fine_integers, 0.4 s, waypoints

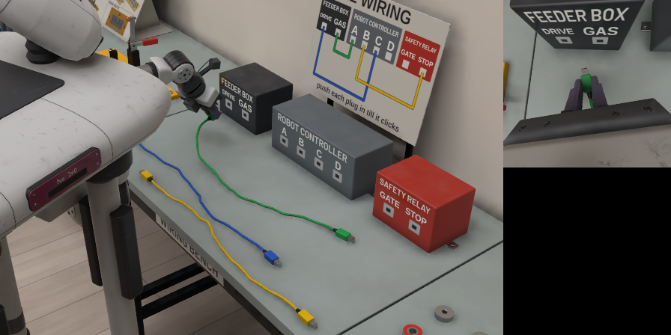R 888 185 78, 57 -5 -82, -10 -100 -1, 17. Base. Camera -581 -849 1049, 72 44 -54, 53 -85 0
88813,18474,7788,29699,-1497,9354,1669,0,0,0

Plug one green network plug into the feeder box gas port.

91228,16020,5775,28515,-5288,8954,12,0,16,1
